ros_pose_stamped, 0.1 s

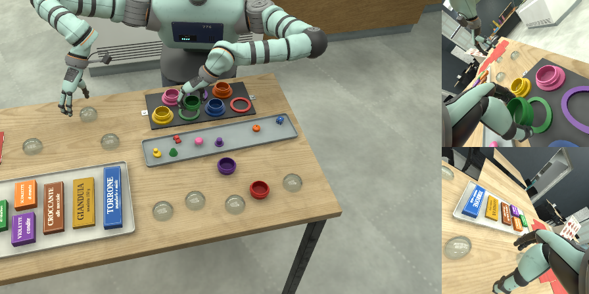R 595 -341 931, 0 0 -100, 90 -43 0, 71, tips 13 -3 105, 18 81 106, 4 81 105. L 505 -6 864, 0 1 -100, -34 94 0, 47, tips 13 -8 105, 17 -68 105, 4 -67 106. Base. Camera 1514 68 1822, -65 2 -76, -1 100 3
right_pose: {position: {x: 0.5947, y: -0.3408, z: 0.9309}, orientation: {x: -0.844, y: -0.536, z: -0.001, w: 0.002}}
right_gripper: {position: 0.0713}
right_thumb: {thumb_x: 0.0130, thumb_y: -0.0028, thumb_z: 0.1047}
right_index: {index_x: 0.0180, index_y: 0.0813, index_z: 0.1058}
right_middle: {middle_x: 0.0035, middle_y: 0.0809, middle_z: 0.1052}
left_pose: {position: {x: 0.5048, y: -0.0055, z: 0.8643}, orientation: {x: -0.175, y: 0.985, z: 0.002, w: 0.002}}
left_gripper: {position: 0.0465}
left_thumb: {thumb_x: 0.0128, thumb_y: -0.0083, thumb_z: 0.1045}
left_index: {index_x: 0.0175, index_y: -0.0678, index_z: 0.1054}
left_middle: {middle_x: 0.0036, middle_y: -0.0670, middle_z: 0.1058}
base: {forward: 0.0000, left: 0.0000, turn_left: 0.000}

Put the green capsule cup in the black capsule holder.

right_pose: {position: {x: 0.5946, y: -0.3404, z: 0.9313}, orientation: {x: -0.844, y: -0.536, z: -0.001, w: 0.001}}
right_index: {index_x: 0.0180, index_y: 0.0815, index_z: 0.1057}
right_middle: {middle_x: 0.0036, middle_y: 0.0811, middle_z: 0.1052}
left_pose: {position: {x: 0.4962, y: -0.0164, z: 0.8569}, orientation: {x: -0.174, y: 0.985, z: 0.000, w: 0.001}}
left_gripper: {position: 0.0315}
left_thumb: {thumb_x: 0.0130, thumb_y: -0.0167, thumb_z: 0.1036}
left_index: {index_x: 0.0171, index_y: -0.0622, index_z: 0.1050}
left_middle: {middle_x: 0.0038, middle_y: -0.0641, middle_z: 0.1045}
